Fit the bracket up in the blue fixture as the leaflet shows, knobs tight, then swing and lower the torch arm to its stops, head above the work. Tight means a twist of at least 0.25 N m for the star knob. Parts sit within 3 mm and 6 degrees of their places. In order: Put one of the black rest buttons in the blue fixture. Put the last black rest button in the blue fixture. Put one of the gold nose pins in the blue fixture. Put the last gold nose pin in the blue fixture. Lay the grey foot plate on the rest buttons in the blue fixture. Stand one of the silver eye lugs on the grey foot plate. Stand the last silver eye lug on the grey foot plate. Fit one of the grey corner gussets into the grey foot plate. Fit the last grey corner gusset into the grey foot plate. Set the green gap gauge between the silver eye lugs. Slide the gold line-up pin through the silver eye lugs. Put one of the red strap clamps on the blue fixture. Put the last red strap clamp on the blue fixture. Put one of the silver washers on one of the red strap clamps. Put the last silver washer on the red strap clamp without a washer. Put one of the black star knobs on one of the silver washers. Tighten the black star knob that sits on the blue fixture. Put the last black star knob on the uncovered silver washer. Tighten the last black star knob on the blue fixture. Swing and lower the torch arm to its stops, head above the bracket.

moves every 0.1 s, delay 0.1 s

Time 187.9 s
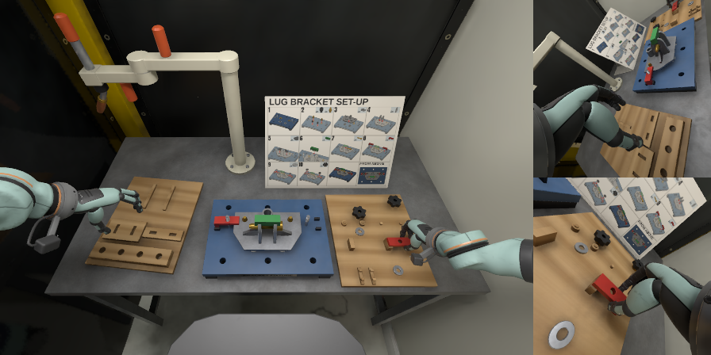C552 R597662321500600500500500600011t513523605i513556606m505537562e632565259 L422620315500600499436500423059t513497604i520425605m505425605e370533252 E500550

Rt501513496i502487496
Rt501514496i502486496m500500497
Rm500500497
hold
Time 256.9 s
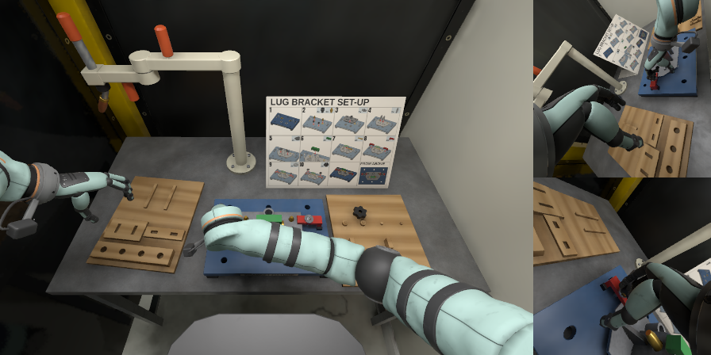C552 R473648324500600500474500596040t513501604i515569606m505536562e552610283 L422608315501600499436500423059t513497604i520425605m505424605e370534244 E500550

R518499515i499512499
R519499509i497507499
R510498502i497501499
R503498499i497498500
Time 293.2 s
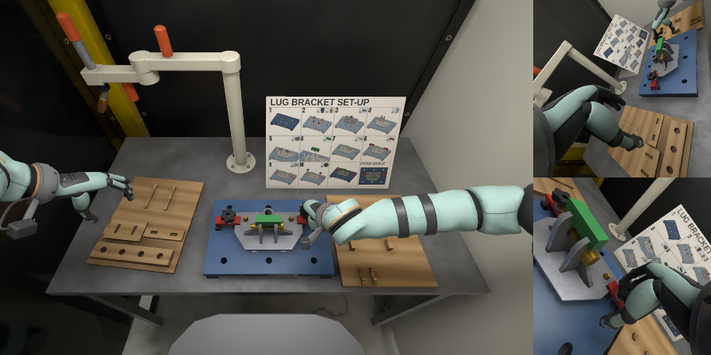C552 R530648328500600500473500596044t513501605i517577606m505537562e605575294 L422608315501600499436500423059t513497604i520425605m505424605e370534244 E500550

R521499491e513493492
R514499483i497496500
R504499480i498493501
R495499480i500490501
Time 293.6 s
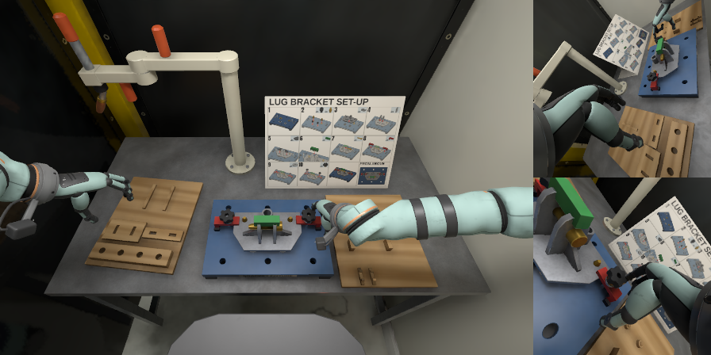C552 R537648326499600500474500596049t513500604i512587604m505537562e610572290 L422608315501600499436500423059t513497604i520425605m505424605e368533243 E500550

R487499484i502491502
R480499490i504492501
R478499501
R481499511i503502500
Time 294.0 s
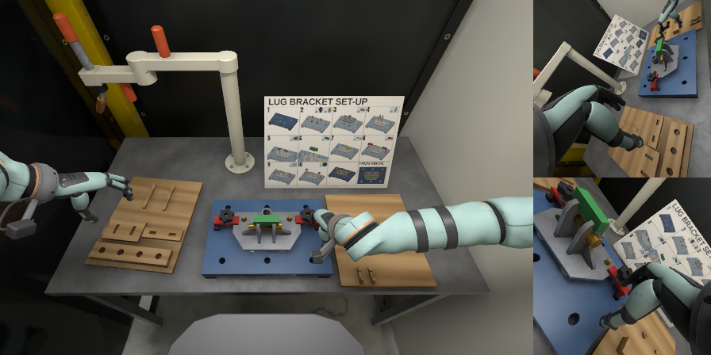C552 R533648320499600500474499597042t513500605i511573605m505537562e608576290 L422608315500600499436500423059t513497604i520425605m505424605e368533244 E500550

R489499516i502506500
R499499520i501509500e494493508
R509499519i500510500e500490504
R518499514i499511499e507490498
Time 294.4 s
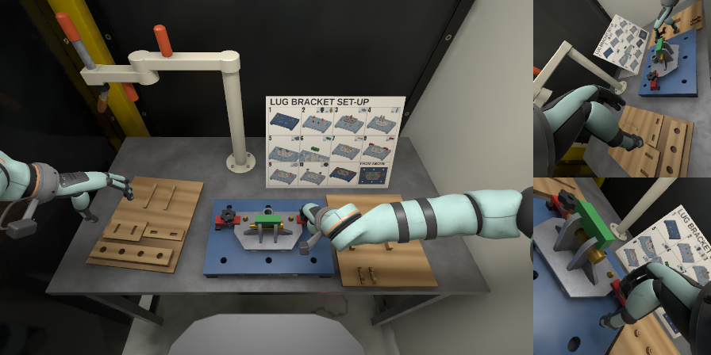C552 R528648326500600500473500596040t513501605i516570606m505537562e604577294 L422608315501600499436500423059t513497604i520425605m505424605e369534244 E500550

R519499508i497508499
R511499502i496501500
Ri496498500
Ri497496500
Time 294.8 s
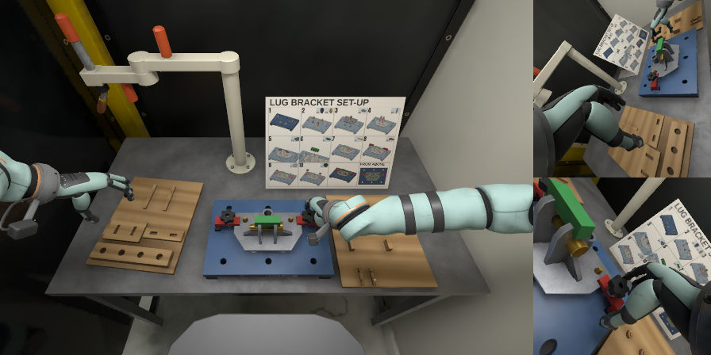C552 R533649329499600500473500596047t513500605i515584605m505537562e606574293 L422608315501600499436500423059t513497604i520425605m505424605e369534243 E500550

Ri497495500
Ri498495500
R502499499i499494501
R509499495
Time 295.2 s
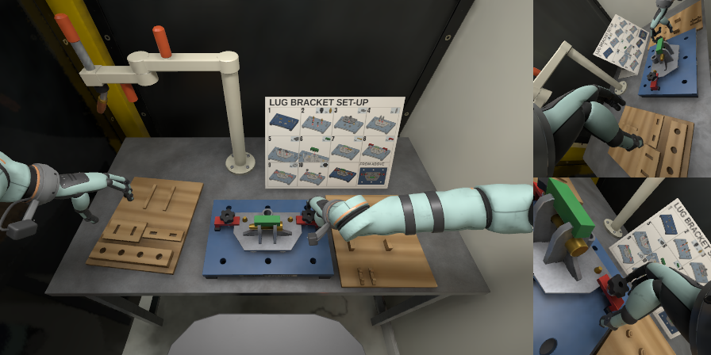C552 R533649329500600500474500596046t513500604i511581604m505537562e606574293 L422608315501600499436500423059t513497604i520425605m505424605e369534243 E500550

R514499489i500494501
R512499484
R506499481i501491501
R497499480
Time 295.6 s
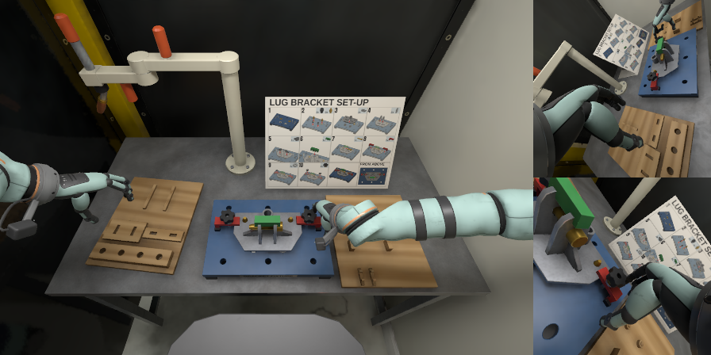C552 R537649326500600500474500597046t513500604i510581604m505537562e610573289 L422608315501600499436500423059t513497604i520425605m505424605e369534243 E500550

R488499482i503492502
R482499490i504494501
R480499498e485506511
R484499506i502503500
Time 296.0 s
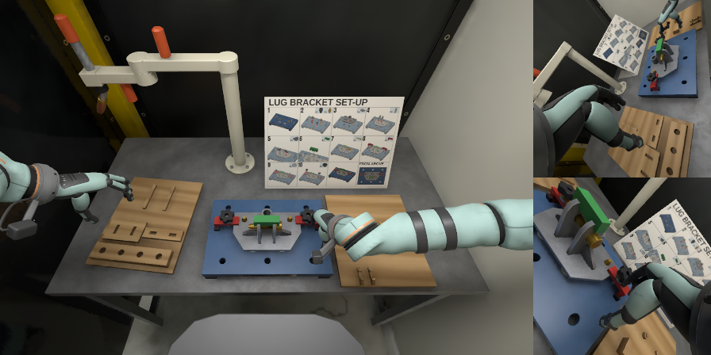C552 R533649320499600500474499597042t513500604i512572606m505537562e608577290 L422608315501600499436500423059t513497604i520425605m505424605e368534244 E500550

R488499513i500507500
R496498517i499508500
R505499518i498511499
R513499516i498511498
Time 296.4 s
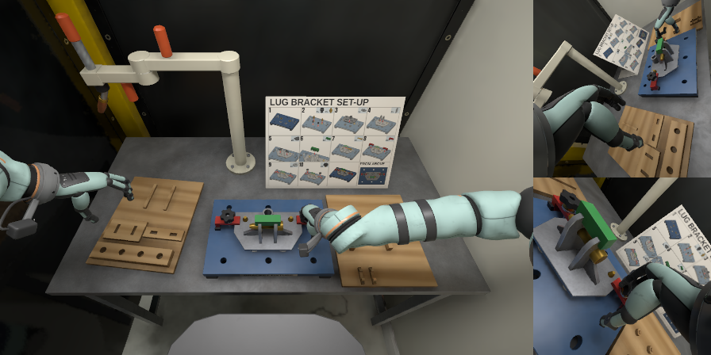C552 R528648325500600500473500596040t513501605i515570606m505537562e604577294 L422608315501600499436500423059t513497604i520425605m505424605e369534244 E500550

R520499512i497510498
R523499503i496506498
R522499493i496500500
R514499486i496497500
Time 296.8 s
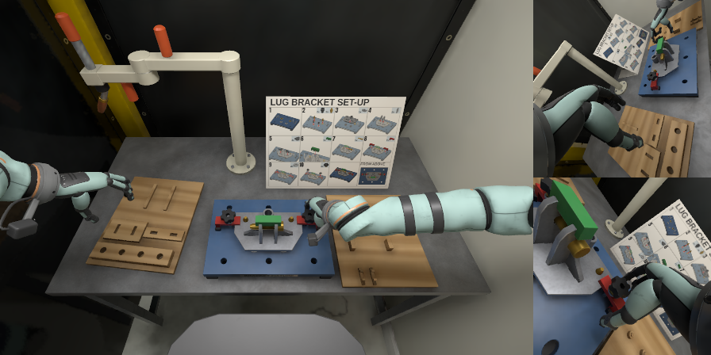C552 R534649329500600500473500596048t513501605i514584604m505537562e608574291 L422608315501600499436500423059t513497604i520425605m505424605e369534243 E500550

R506499481i497494501e506500494
R498499481i498493501
R491499482i501490502
R488498483i503488503
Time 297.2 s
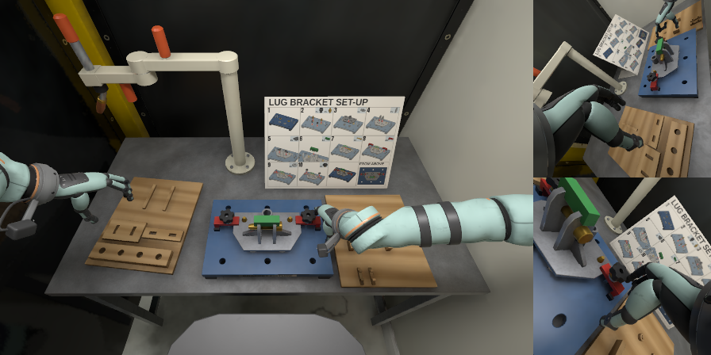C552 R537649323500600501474499597049t513500605i509586603m505537562e610574288 L422608315501600499436500423059t513497604i520425605m505424605e368533243 E500550

R486498484i503490502
R491499491i503496501
Ri502501500
Ri501504500
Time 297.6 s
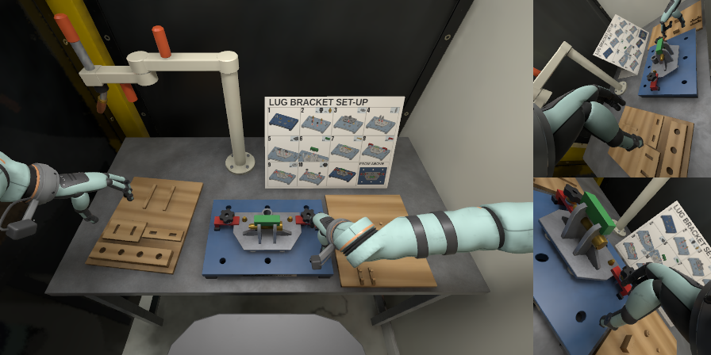C552 R533649318500600500474499597043t513500604i512574606m505537562e609578289 L422608315501600499436500423059t513497604i520425605m505424605e369534244 E500550

hold
hold
R501498499
R494498500
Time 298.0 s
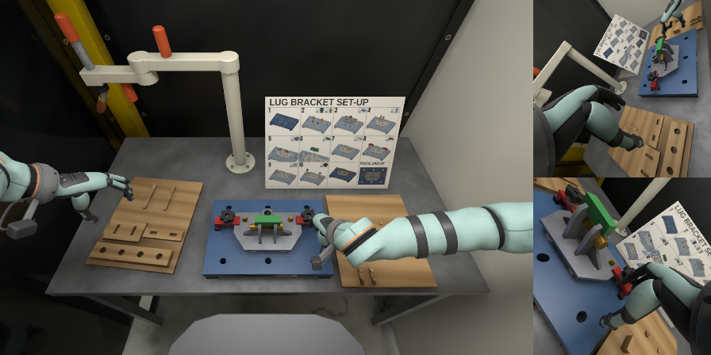C552 R533649318500600500474500596044t513501605i513577606m505537562e609578288 L422608315501600499436500423059t513497604i520425605m505424605e368534243 E500550

R484498502
R481498507
R484498515e483500514
R491498520
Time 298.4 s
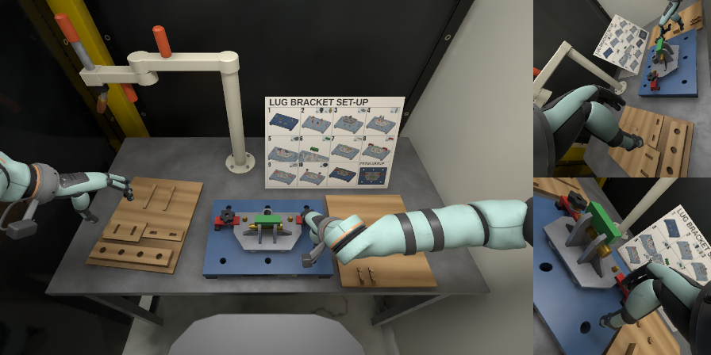C552 R528649319500600500474500596044t513501605i513578606m505537562e605580291 L422608315501600499436500423059t513497604i520425605m505424605e369534244 E500550

R499498522
R508498523i500501500
R515498522t500509501i500493501m500500499
R514499516500488500500t500502500i500499500m500500501
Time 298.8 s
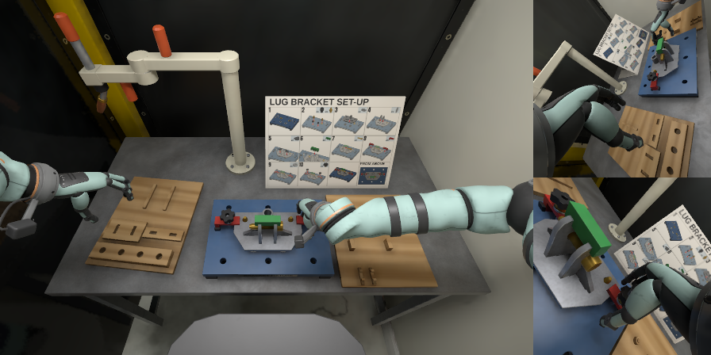C552 R527648329500600500474500596044t513501605i513578606m505537562e602577295 L422608315501600499436500423059t513497604i520425605m505424605e369533243 E500550

R507499507500467500500t500504500i500498500e509471504
R503499501500452500500i500500499m500500501e503459511
R501499498500447500500t500502499
R499499498500447501500t500502500i500498500
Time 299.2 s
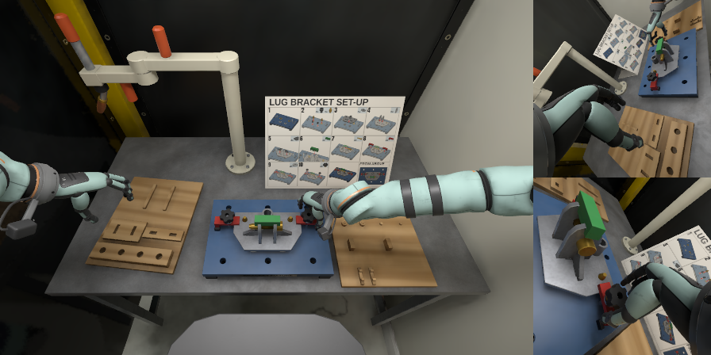C552 R530649334501600500435501576038t513505605i513575606m505537563e605565297 L422608315501600499436500423059t513497604i520425605m505424605e368533243 E500550

R500497500500448501500t500507500i500493500m500500499e431435539
R502495503500448500500t501520498i501479498m500500497
R503495501499447499500t500502500i500498500m500500499e439482518
R503497499499459499500t500495500i500505500m500500501e466501508
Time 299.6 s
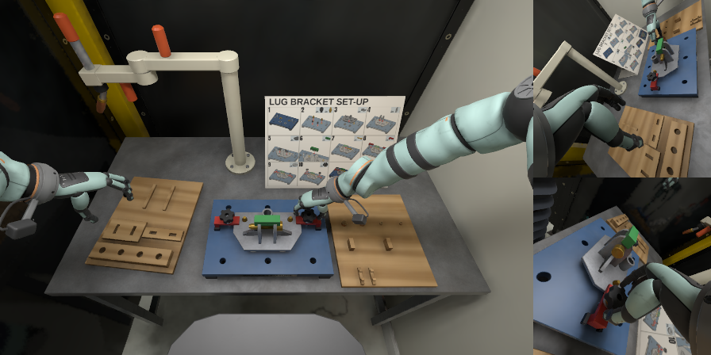C552 R529649334499600502400499506027t513512605i513567606m505537562e581542310 L422608315501600499436500423059t513497604i520425605m505424605e369533243 E500550

R504499497499480498500t498491500i500510500
Rt499494500m500500501
Ri500501500
Rt500506500i500495500
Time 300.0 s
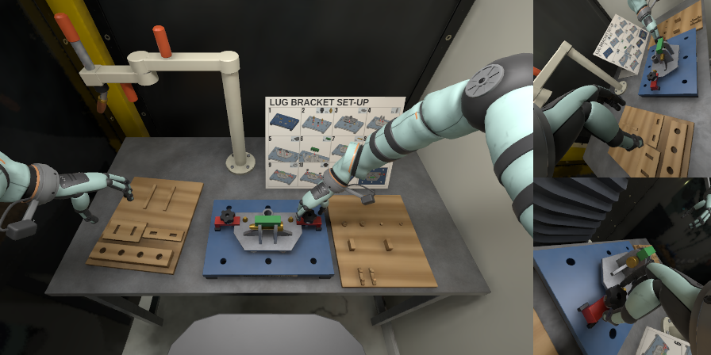C552 R530648333500600500405500469035t513507605i513572605m505537563e573542312 L422608315501600499436500423059t513497604i520425605m505424605e369533243 E500550

Rt500506500
hold
Rt500504500i500495500
Rt500503500i500495500
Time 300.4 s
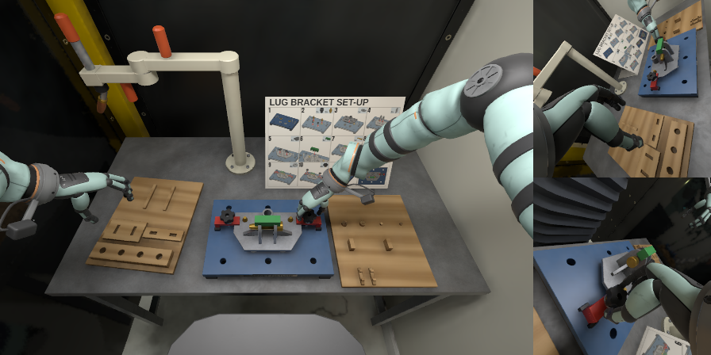C552 R530648334500600500405500469028t513512605i513567605m505537563e573542312 L422608315501600499436500423059t513497604i520425605m505424605e369533243 E500550

Rt500503500i500495500
Rt500504500i500495500
Rt500504500i499500500
Rt500504500i500501500
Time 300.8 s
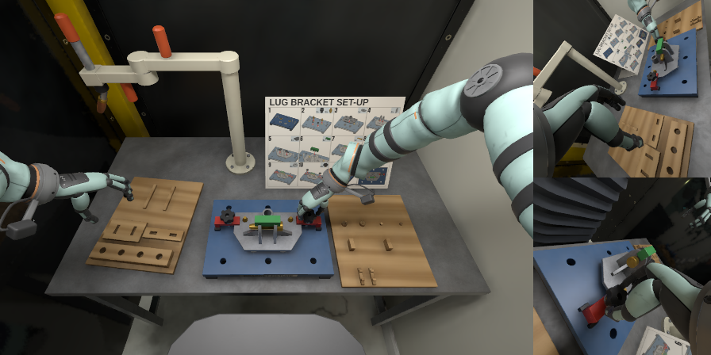C552 R530648334500600500405500469023t513515605i513564606m505537563e573542312 L422608315501600499436500423059t513497604i520425605m505424605e369533243 E500550

Rt500502500
R501499499500511500500t501514497i502483497m500500499e515502497
R500499499500530500500t502528491i504469490m500500497e536505492
R500499499500543501500t504538483i506461482
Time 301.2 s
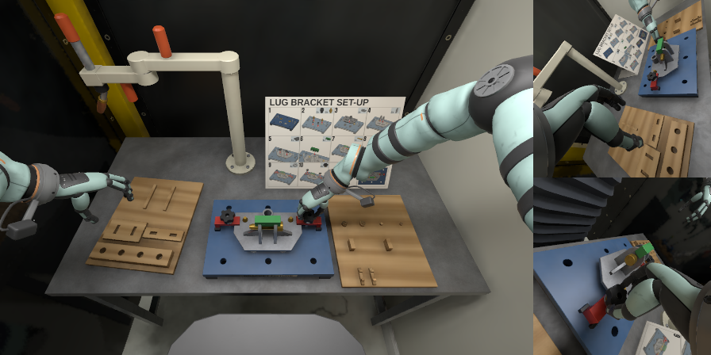C552 R530649334501600500402501482019t512518605i513562606m505537562e576543312 L422608315501600499436500423059t513497604i520425605m505424605e369534243 E500550

R501499499501548501500m500500497
R501499499500548501500t507539482i505463482m500500497
R501499499500547500500
R502499499500548500500m500500497
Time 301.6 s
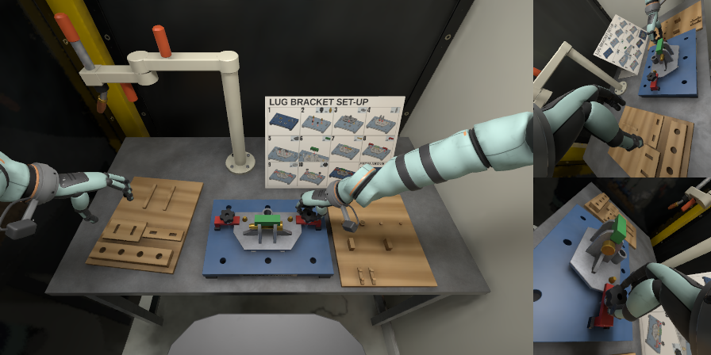C552 R529648334500600500414500551018t511519604i513561605m505537558e594549306 L422608315501600499436500423059t513497604i520425605m505424605e369533243 E500550

R502499500501548500500e516544482
R502499499502537500500
R501498499502517501500i506462482m500500498
hold
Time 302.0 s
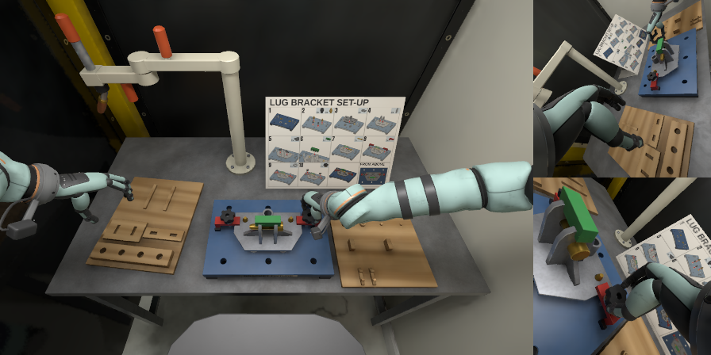C552 R530649334500600500458500591018t513519604i513561605m505537556e603566298 L422608315501600499436500423059t513497604i520425605m505424605e369534243 E500550

hold
R502499499500521500500m500501498e492512502
R501499499500541500500
R501499499500547499500e476529504
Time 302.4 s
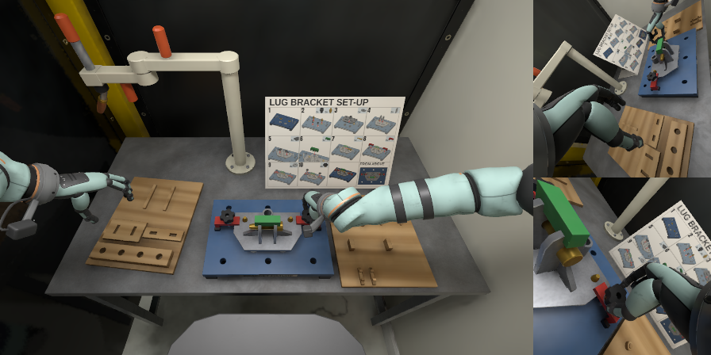C552 R530648334499600500480500598018t514519604i514561605m505537554e602569298 L422608315501600499436500423059t513497604i520425605m505424605e369533243 E500550

R501499499500548499500
R501499499501549499500e468525505
R502499499501545499500
R501498499501527499500
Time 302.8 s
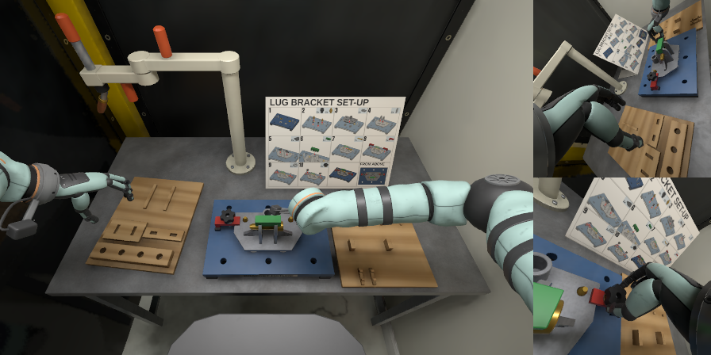C552 R530649334499600500551501586018t514519604i514561605m505538553e591581299 L422608315501600499436500423059t513497604i520425605m505424605e369534243 E500550

R502498499501509499500
hold
hold
R502498499500500500500t503530489i503470488
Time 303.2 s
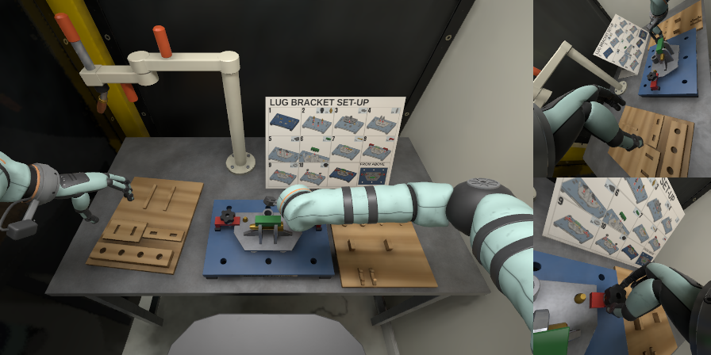C552 R530649333500600500563500577018t513519604i514561605m505538553e586584300 L422608315501600499436500423059t513497604i520425605m505424605e369534243 E500550

Rt501511498i501489498
Rt500499500i499500500
Rt500499500i499501500
Rt499499500i499502500
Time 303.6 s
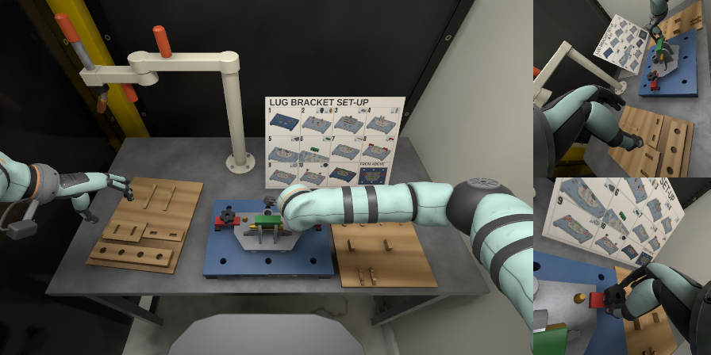C552 R530648334500600500564500577021t514517605i514562606m505538553e586584300 L422608315501600499436500423059t513497604i520425605m505424605e369534243 E500550

R501499499t500499500i500502500
Rt500495499i500505500m500500501
Rt499488499i499511500m500499505
Rm500498506
Rt500493500i499505499m500499506
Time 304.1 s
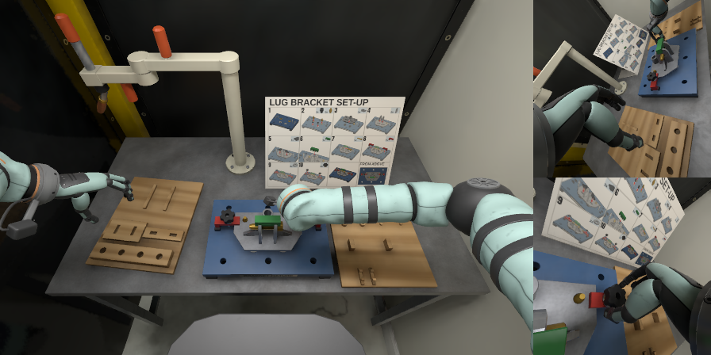C552 R530649334500600500564500577032t513509604i514571606m505537555e585584300 L422608315501600499436500423059t513497604i520425605m505424605e369534243 E500550

Rt500499500m500500505
hold
hold
Rm500500501
Rm500500501
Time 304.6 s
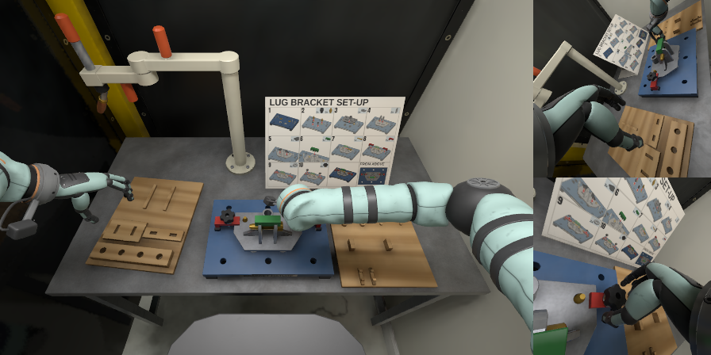C552 R530649334500600500563500577037t513506604i513573605m505537562e585584300 L422608315501600499436500423059t513497604i520425605m505424605e369534243 E500550

hold
hold
hold
R502499499
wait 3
R501499499500481500500t500501500i500499500
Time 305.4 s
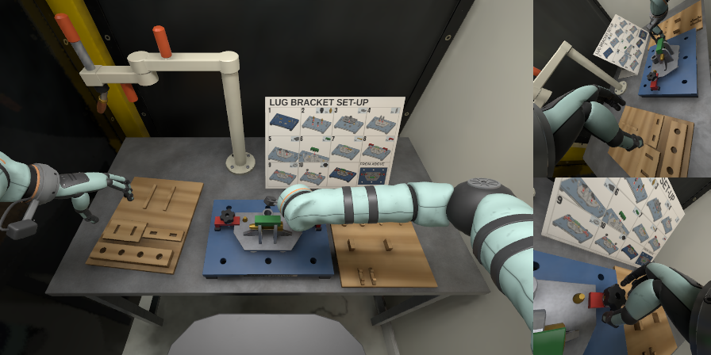C552 R530649334500600500563500577037t513506604i513573605m505537562e586584300 L422608315501600499436500423059t513497604i520425605m505424605e369534243 E500550

R501499499500460500500e527484496
R501498499500453501500
R501498499500452501500e530473496
R501498498500452501500
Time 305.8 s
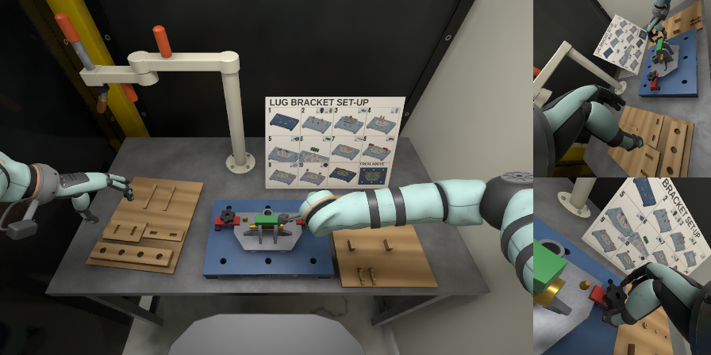C552 R530649334500600500512500599036t513507604i513572605m505537562e595579299 L422608315501600499436500423059t513497604i520425605m505424605e369534243 E500550

R501498499500452501500
R501498499500452501500e513467501
R501498499500452501500
R500498499499452501500
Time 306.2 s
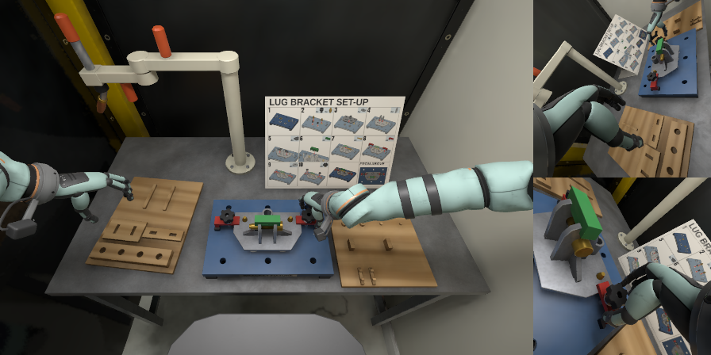C552 R530649334501600501443500582035t513507604i513572605m505537562e603566298 L422608315501600499436500423059t513497604i520425605m505424605e368534243 E500550

R499498499499452501500
R500497501500452501500
R502496502500456500500e448464524
R503496501499473499500e465480513
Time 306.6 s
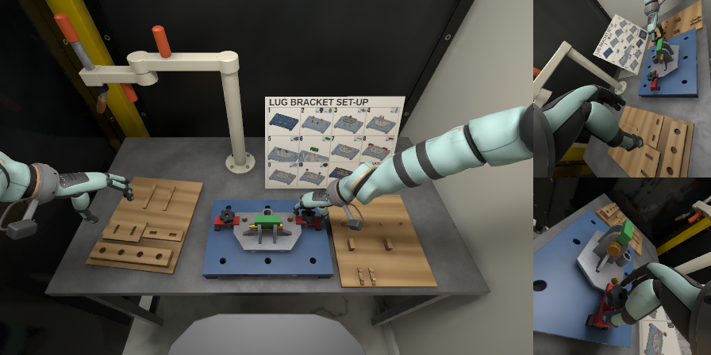C552 R530649334499600502403499524035t513507604i513572605m505537562e592548307 L422608315501600499436500423059t513497604i520425605m505424605e368534243 E500550

R502498498499490499500
hold
Rt500503500i500496500
Rt500505500i500494500
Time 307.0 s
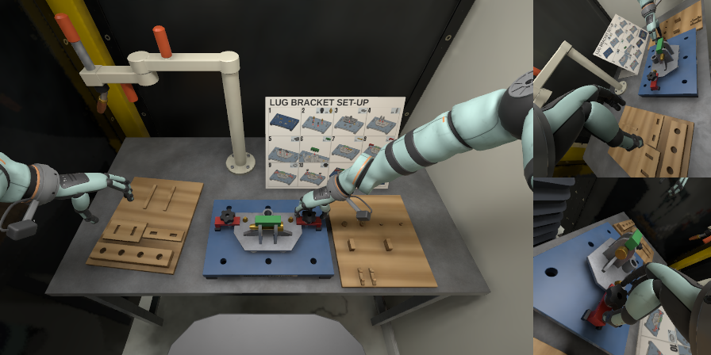C552 R530649334500600501400500508035t513507604i513572605m505537562e584543310 L422608315501600499436500423059t513497604i520425605m505424605e369534243 E500550

Rt500505500i500494500
Rt500505500i500495500
Rt500504500i500495500
Rt500504500i500501500
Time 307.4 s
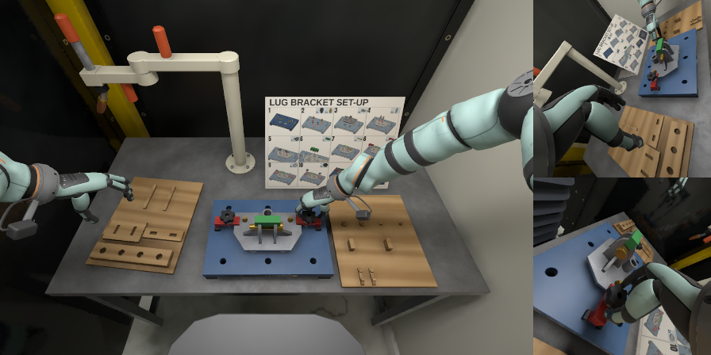C552 R530649334500600500400500508027t513512604i513566605m505537562e584543310 L422608315501600499436500423059t513497604i520425605m505424605e369534243 E500550

Rt500504500
Rt500504500
hold
Rt500504500
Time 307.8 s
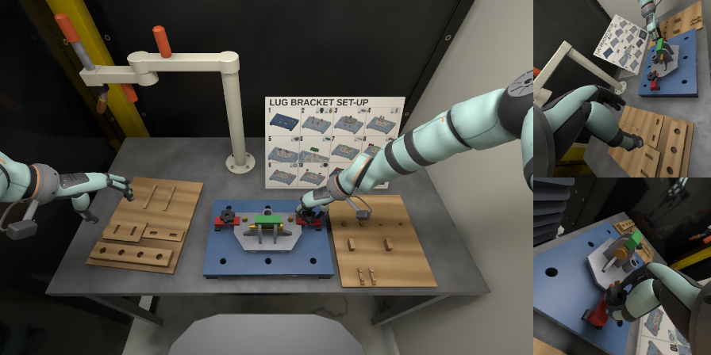C552 R530649334500600500400500508023t513516604i513567605m505537562e584543310 L422608315501600499436500423059t513497604i520425605m505424605e369534243 E500550

hold
Rt499500500
Rt501511498i501486499m500500499
Rt501521494i502477495m500500497
R501498499500503500500t501517496i501482497
R501499500500516500500t501518495i501482496m500500497
